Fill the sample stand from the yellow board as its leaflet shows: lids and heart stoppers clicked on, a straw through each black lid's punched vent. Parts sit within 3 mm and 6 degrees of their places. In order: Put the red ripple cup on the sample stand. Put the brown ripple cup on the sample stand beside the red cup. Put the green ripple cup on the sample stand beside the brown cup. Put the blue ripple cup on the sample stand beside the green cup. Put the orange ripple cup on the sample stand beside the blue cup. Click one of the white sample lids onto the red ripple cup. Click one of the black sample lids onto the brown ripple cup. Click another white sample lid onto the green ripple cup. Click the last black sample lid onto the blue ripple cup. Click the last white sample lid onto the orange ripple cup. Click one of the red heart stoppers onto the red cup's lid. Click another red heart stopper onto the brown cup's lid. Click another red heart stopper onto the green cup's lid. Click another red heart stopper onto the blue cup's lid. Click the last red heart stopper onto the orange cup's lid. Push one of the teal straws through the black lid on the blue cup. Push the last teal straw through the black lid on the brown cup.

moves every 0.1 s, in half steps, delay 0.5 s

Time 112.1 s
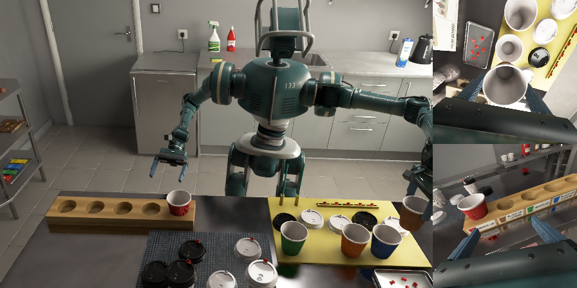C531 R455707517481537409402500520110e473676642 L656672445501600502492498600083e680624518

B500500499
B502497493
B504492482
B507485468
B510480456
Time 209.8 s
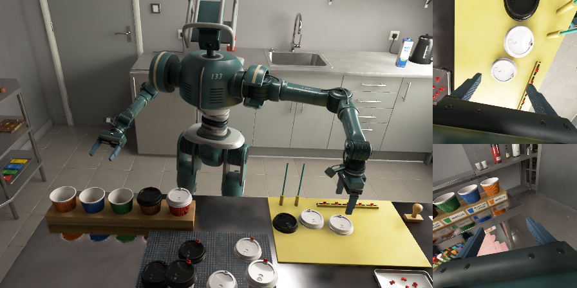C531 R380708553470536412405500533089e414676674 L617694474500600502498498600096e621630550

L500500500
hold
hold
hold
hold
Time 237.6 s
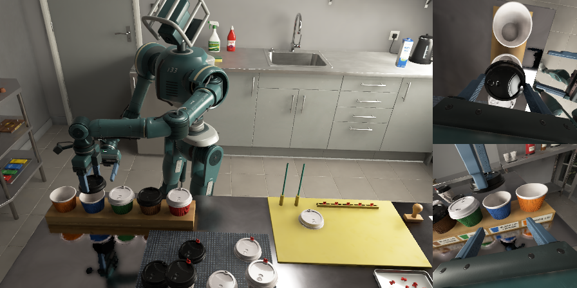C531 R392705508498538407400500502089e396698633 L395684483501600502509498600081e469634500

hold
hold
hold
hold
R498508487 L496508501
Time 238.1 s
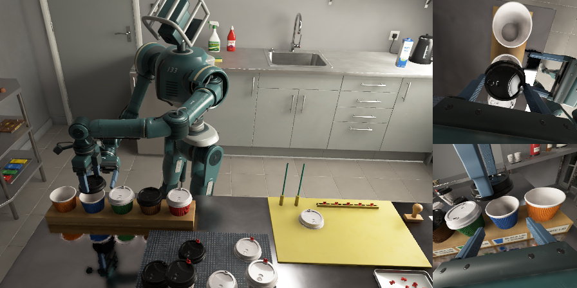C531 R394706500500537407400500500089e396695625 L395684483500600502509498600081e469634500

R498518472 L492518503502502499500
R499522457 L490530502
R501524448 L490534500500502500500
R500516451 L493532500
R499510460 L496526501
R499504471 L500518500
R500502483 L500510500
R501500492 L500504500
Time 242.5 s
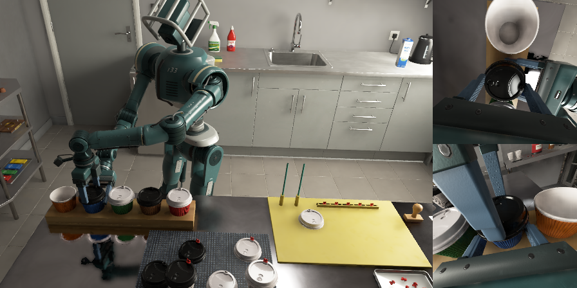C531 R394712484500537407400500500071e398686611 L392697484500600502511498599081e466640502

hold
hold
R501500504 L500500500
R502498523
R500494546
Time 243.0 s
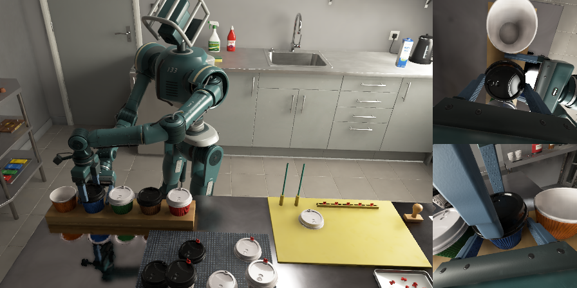C531 R393712483500537407400500500089e398686610 L392695483501600502511497599081e466639502

R500484559
R501474560
R502478545
R502486528
R501492512
hold
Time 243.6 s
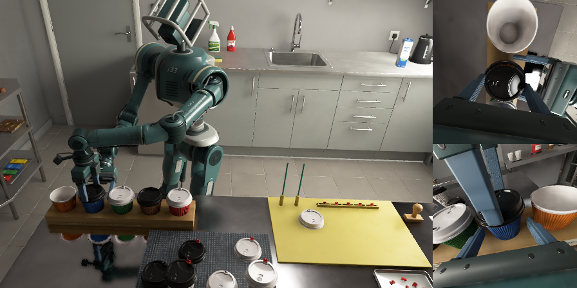C531 R394711490500537407400500500089e397690616 L392695483501600502511497599081e466639502

hold
R500502500
hold
hold
hold
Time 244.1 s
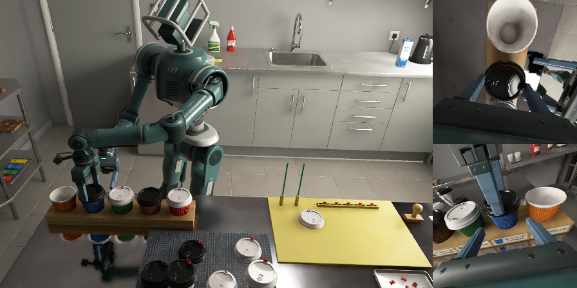C531 R394706499500537407400500500089e396695625 L392695483501600502511497599081e466639502

L500504500
L500508500
L500510500
L500508500500500500514
L500504500500500500513
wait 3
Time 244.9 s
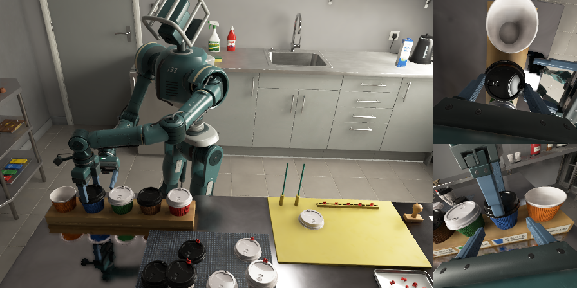C531 R394706499500537407400500500089e396695625 L392696483501600502511497599081e466639502

hold
R497500524 L502482499500502500500
R492500552501502502500 L508464494500504500500
R479502578503508500500 L526462484500510500505
R467502592506514498500 L545472473500518500500
R458504597508518497500 L565486460500524500500
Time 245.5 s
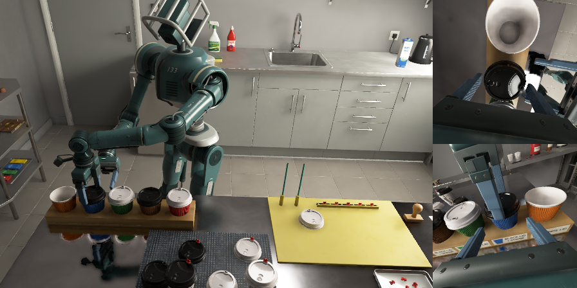C531 R394706499500537407400500500089e396695625 L392697483501600502511497599094e466640502

R457502599506520498500 L574496453500528500497
R455502600506520498500 L571500458500528500500
R453502601506520498500 L559498466500524500500
R452502602504520499500 L542500476500516500500
R452502602503520500500 L526502484502508499500
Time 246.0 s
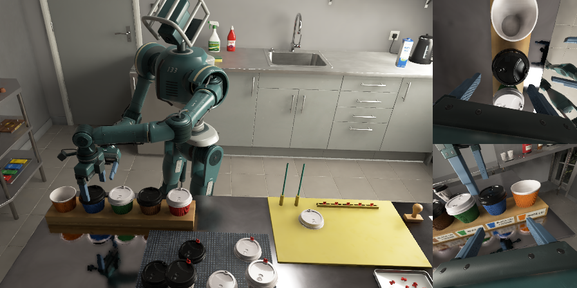C531 R388707518493540409400500507089e396700639 L399689479501600502521498598099e471636499

R452504602503522500500 L510500493502504499500
R452504602503522500500 L503500498
R453502601503520500500 L500500500
R453502601500520500500
R452502599498522501500
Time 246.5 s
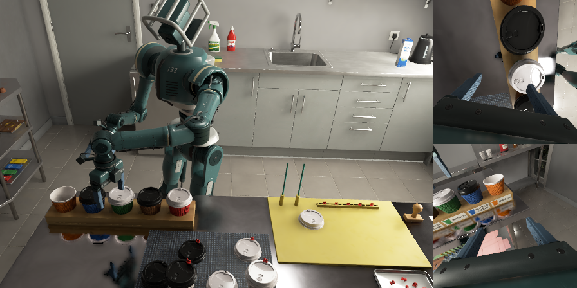C531 R376707546477544413403501526089e398704661 L415689470501600502541498591096e487636496

R451502600500522503500
R453500604500522503500
R453500604497522502500
R453502604495520503500
R453504604496520505500
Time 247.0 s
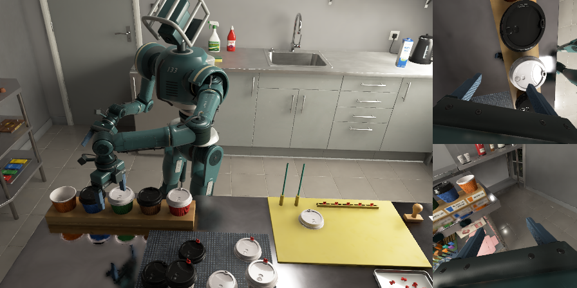C531 R363708574461546420410500544089e403700685 L416689469501600502542497591096e488636495

R453502604495520503500
R455500603495520503500
R458500593496520505500
R465502578495516503500
R475502554495512503500
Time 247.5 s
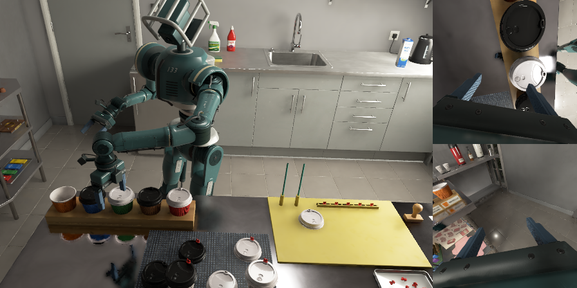C531 R350708602445543428420499560089e412690707 L416689469501600502542497591096e488636495

R484500533
R493500515
R498500504500502500500
hold
hold
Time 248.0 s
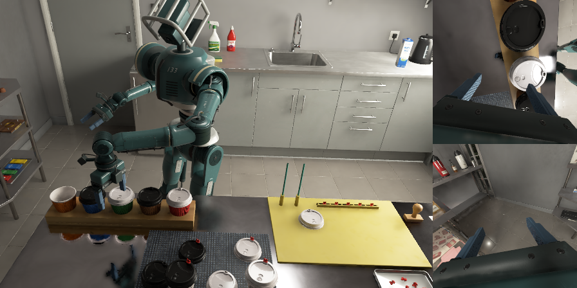C531 R339708626433538436431500572089e423678719 L416689469501600502542497591096e488636495

hold
hold
B500501503
B499503511
B497505522
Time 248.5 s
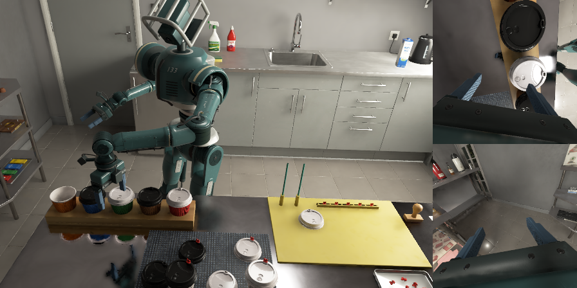C531 R337708629431537437433500574089e425677720 L416689469501600502542497591096e488636495

B495508534
B494511544
B493513554
B492515562
B491516568
B490517572
B490518576
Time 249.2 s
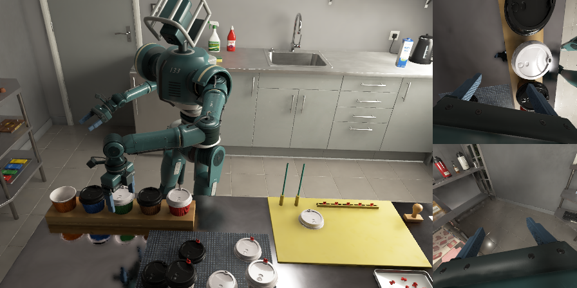C531 R339708620435537433428500569089e421677716 L427689465502600502536497593096e498636496

B490518577
B490518576
B490518574
B491517570
B491515563
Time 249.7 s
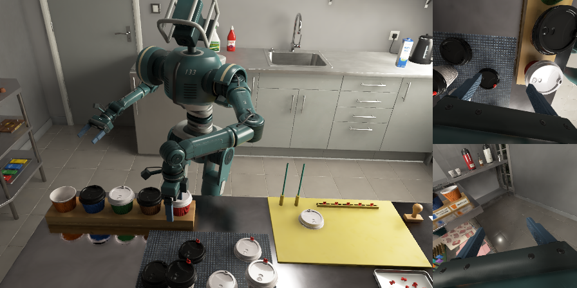C531 R353708586453537420414500550089e410677699 L476689457501600503513497599096e537636504

B492513555
B494511547
B496509537
B497506526
B498503514
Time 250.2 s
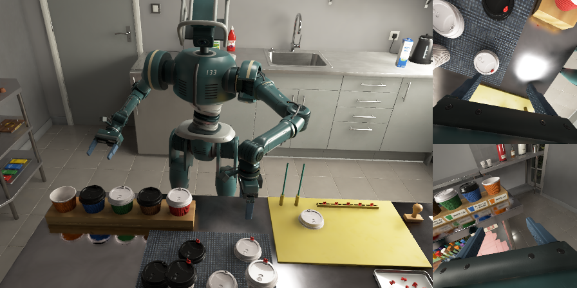C531 R380708552478537410403500524089e402677676 L534689463500600503484497599096e579636525

hold
hold
hold
hold
hold
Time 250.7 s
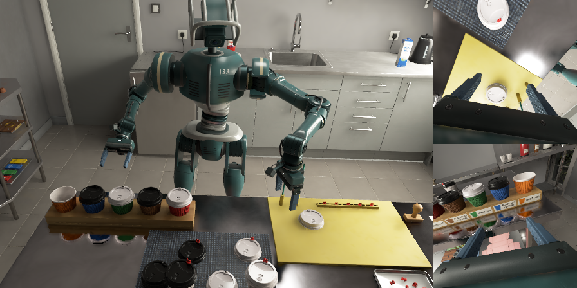C531 R399708536493537407400500507089e400677662 L565689474499600503468497595096e600636542

L517500505500506500500
L537500508500514500500
L561500512500520500500
L576500516500524500500
L582506519500526500500
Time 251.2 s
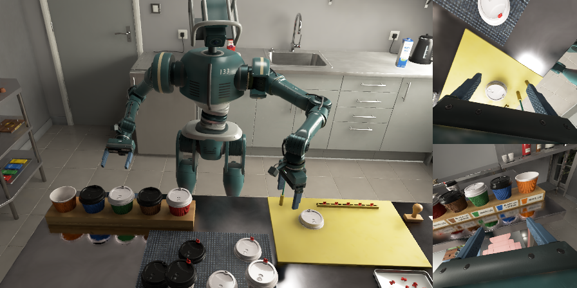C531 R400708536494537407400500507089e400677662 L566689474499600503467497594096e600636543

L580514517500526500500
L565530512500522500500
L545546509500514500500
L526554504500508498500
L512552502
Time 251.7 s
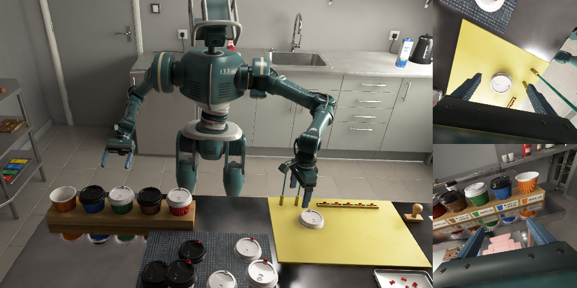C531 R400708536494537407400500507089e400677662 L578689477500600503481497598096e607636548

L502540500
L500524500
L500512500
hold
L498500500
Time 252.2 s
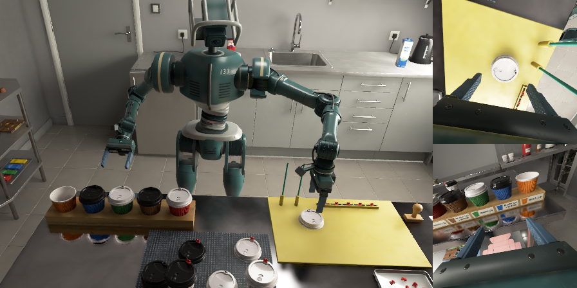C531 R400708536494537407400500507089e400677662 L593698480500600503498497600096e612638554

hold
hold
hold
hold
L498518500500496500500
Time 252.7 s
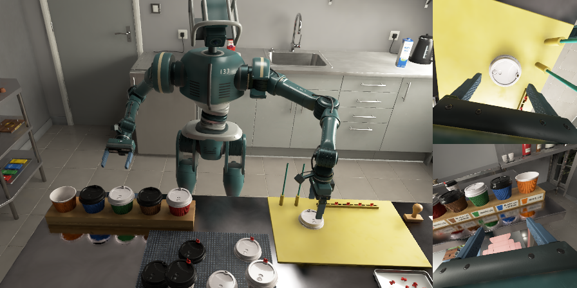C531 R400708536494537407400500507089e400677662 L594705480501600502498498600096e612641554

L498538500500490500500
L498552500500490500500
L500552500500492500500
L500540502
L500524500498498500500
L500512500
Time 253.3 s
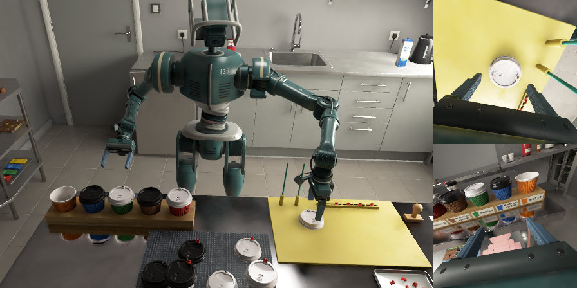C531 R400708536494537407400500507089e400677662 L593707480501600502496498600096e612641554

hold
hold
L500498500500500500477
hold
hold
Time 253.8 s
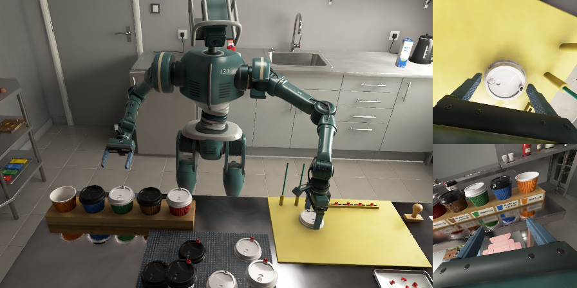C531 R400708536494537407400500507089e400677662 L593718480501600502491498600096e610646553

hold
hold
hold
hold
hold
L500480500
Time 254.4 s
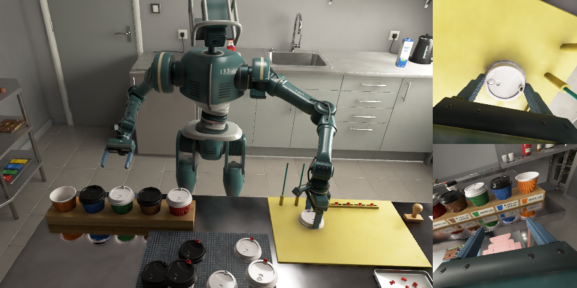C531 R400708536494537407400500507089e400677662 L593718480501600502491498600082e610646553

L500456500
L498432500
L490418500502498500500
L476412498502492500500
L458416496500488500500
L438430494500484500500
L422448492500478500500e474476470
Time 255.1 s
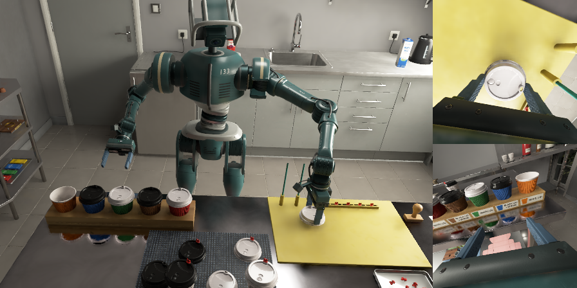C531 R400708536494537407400500507089e400677662 L593711480501600502491498600082e611644554

L412468490500474500500e468484469
L410484490500476500500
L420496492500478502500
L434500494500482502500
L454500495500486500500
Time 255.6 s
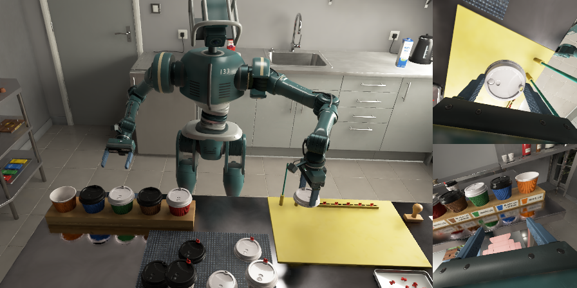C531 R400708536494537407400500507089e400677662 L582689479500600502480498598082e610637552

L472500496500492500500
L488500498
hold
hold
L500500500 B501499497
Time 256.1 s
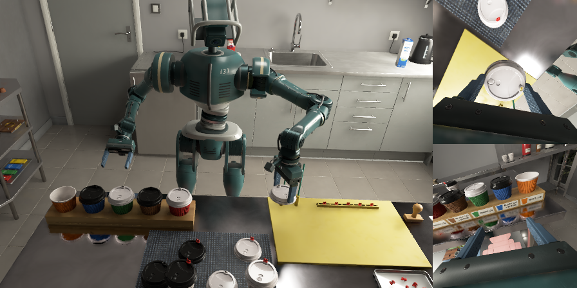C531 R400708536494537407400500507089e400677662 L562686477500600502460498592082e601635544

B503496489
B506493478
B510489467
B513485456
B515482446
B517479439
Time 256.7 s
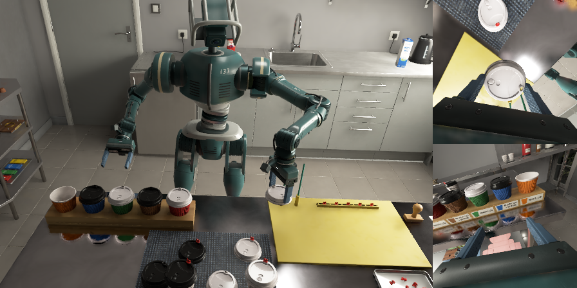C531 R399708536494537407400500507089e400677662 L559686476499600502459498591082e599635542

B519477433
B520476428
B520475424
B521474423
B521474424
